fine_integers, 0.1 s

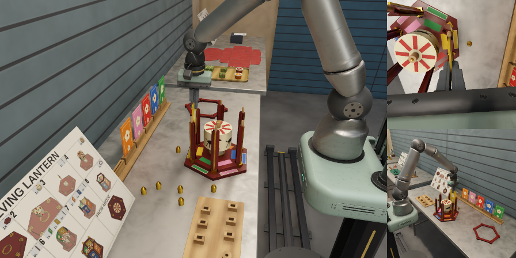R 514 -78 1052, 2 -1 -100, 100 4 1, 2. Base. Camera 322 841 1514, 18 -84 -52, -98 -21 0
51427,-7784,105189,21712,22499,99,178,0,0,0

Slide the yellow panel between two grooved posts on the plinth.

51238,-7905,103089,21709,22487,115,0,3,-4,0
